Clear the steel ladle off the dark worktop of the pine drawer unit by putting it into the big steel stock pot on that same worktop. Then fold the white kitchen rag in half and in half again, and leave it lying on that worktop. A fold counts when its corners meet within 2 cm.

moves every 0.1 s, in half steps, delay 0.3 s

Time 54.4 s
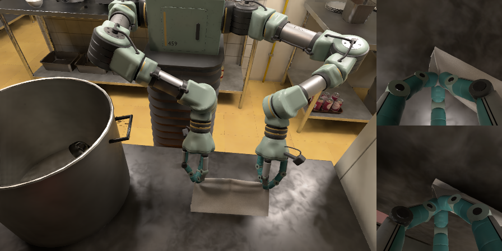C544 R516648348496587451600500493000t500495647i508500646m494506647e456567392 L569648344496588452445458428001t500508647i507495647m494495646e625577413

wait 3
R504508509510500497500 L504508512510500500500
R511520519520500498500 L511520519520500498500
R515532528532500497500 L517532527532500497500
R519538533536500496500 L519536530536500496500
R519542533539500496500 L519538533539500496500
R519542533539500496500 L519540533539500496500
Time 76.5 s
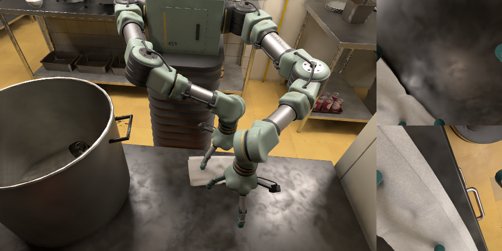C544 R540667381500600500585500552142t500417646i571541646m429542646e476582396 L545658338500600500508500400142t500582647i571458646m428459646e591584390

hold
hold
hold
Rm502498500 L483502500500506500500
L470508497500512500500
L462514495500514500500
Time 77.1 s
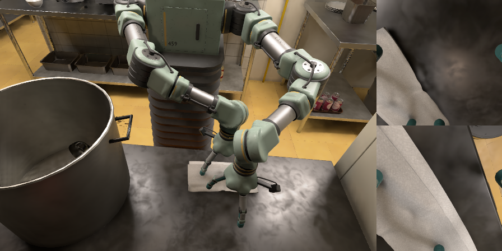C544 R541667375500600499588500548142t500418647i571541646m428541647e478583396 L545658338500600500508500400142t500582647i571458646m428459646e591584390

R497500502t500502501m501499501 L465518496500512500500
L477520499
Rt500502500m501500501 L488518501498504501500
L498516504
Rt500501500 L500512507
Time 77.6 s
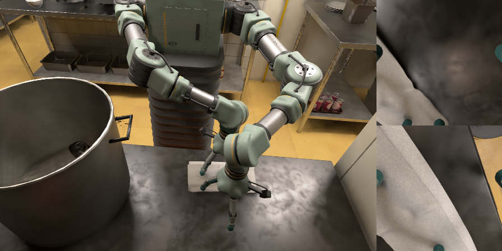C544 R540667375500600499588500548142t500418647i571541646m429540646e478583396 L539661336500600500500500400142t500582647i571458646m428459646e586586388

L498510511
L499506513
L498506514
L499504513
L498504511
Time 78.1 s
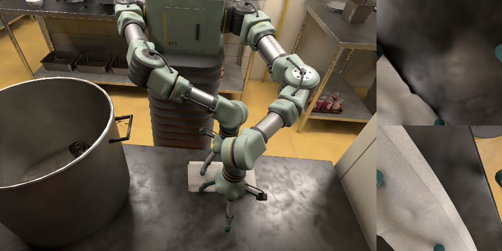C544 R540667375500600499588500548142t500418647i571541646m429541647e478583396 L539665337499600500499500400142t500582647i571458646m428459646e585588388

L499504508
L497504507
L499504506
Li499501500
Lm501500500
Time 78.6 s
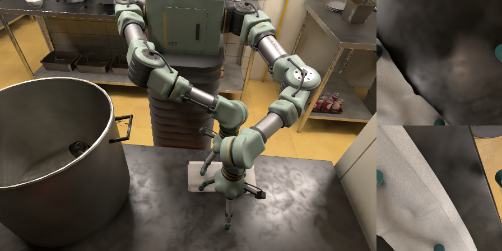C544 R540667375500600499588500548142t500418647i571541646m429541647e478583396 L539666339499600500499500400142t500582647i571459646m428459646e586590389

hold
Li499500501
hold
Rm500500499 Lm502500501
R498498504t500500501
R498484504 L500494503i498500501
R499470508m500501500 L500486503
R499468523502502499500 L498476504
R500474542t500500499 L494470502m500499500
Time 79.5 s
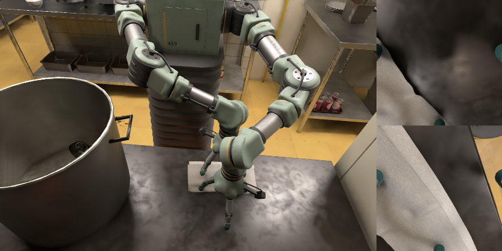C544 R540667375500600499588500548142t500418647i571541646m429541646e478583396 L539667339500600500499500400142t500582647i572459646m428459646e586590389

R503484555 L488472501i501500500m499500500
R503494559 L480478497
R502508550m500499501 L475488496
R501522539 L474496494
R499526523 L480504497
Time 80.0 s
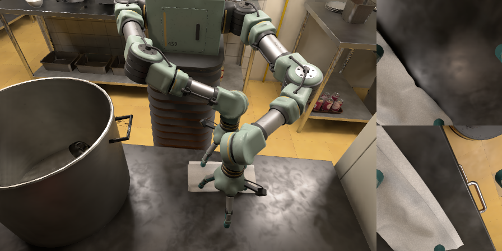C544 R541662382500600500588500547142t500418647i571541646m429542646e476579395 L538662339499600500499500400142t500582647i571459647m429459647e587587389

R501524512 L487506499
R499514506 L494504499
L498500501
hold
hold
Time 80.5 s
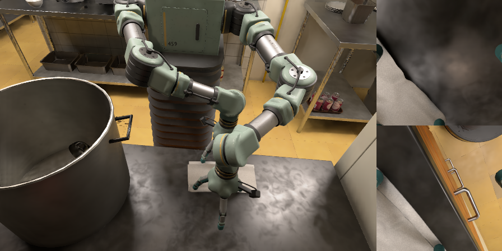C544 R542667388500600500588500547142t500418646i571541646m429541647e476582396 L534663338499600500499500400142t500582647i571459647m429459647e582587387

Rm501501499
hold
Rt500501501
R497500502
hold
Rm500500501
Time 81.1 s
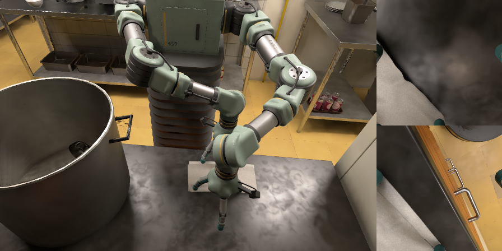C544 R542667388500600500588500547142t500417646i571541646m429541646e476582396 L534663338499600500499500400142t500582647i571459647m429459647e582588387

Rt500502501
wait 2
L500504503
Rm501500500 L499508506
Rt500501500 L499512506
L499508506
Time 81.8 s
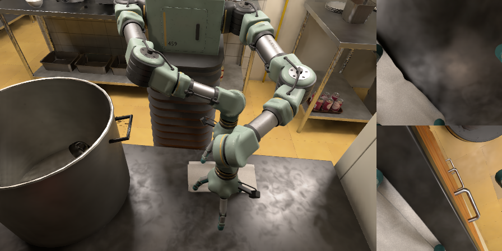C544 R542667388500600500588500547142t500418647i571541646m429541647e477582396 L534663338499600500499500400142t500582647i571459647m429459647e582588387

Rt500502500m501499501 L499506508
L498504511
L499502513
L499500513
L498498511
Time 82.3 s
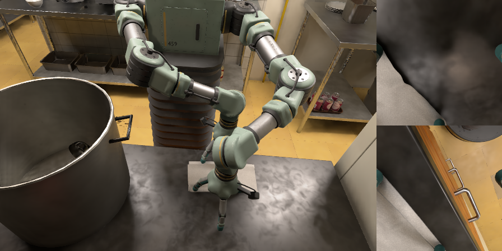C544 R542667388500600500588500547142t500418646i571541646m429542647e477582396 L534665338499600500499500400142t500582647i571459647m429459647e582589388

L498498511
L500498510
L499498508
hold
hold
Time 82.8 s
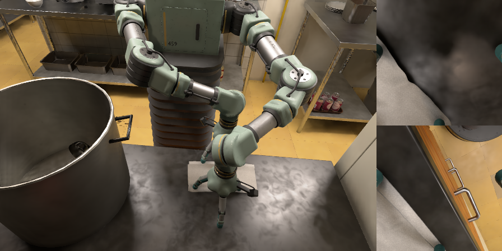C544 R542667388500600500588500547142t500418646i571541646m429541647e476582396 L534666341499600500499500400142t500582647i571459647m429459647e584589388

Rm501498500
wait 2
L500500503
Rt500502501 L498502504
hold
L499500506
L499500508i499500500
